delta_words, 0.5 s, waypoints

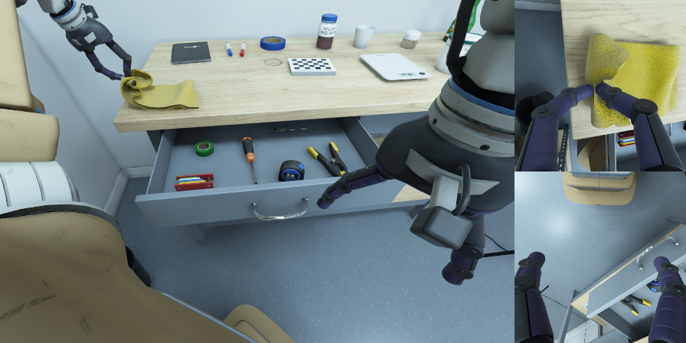R 148 237 121, 0 100 0, -79 0 62, 126, tips 0 -74 146, 0 74 147. L -365 263 608, 19 92 35, 96 -24 11, 1, tips 0 2 145, 0 -16 145. Camera 495, 0 74 68, 100 0 0

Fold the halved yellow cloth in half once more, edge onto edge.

R right 0 L left 48 down 18 near 6 tipnear 1 tipright 1 close 1t500476484i500535480
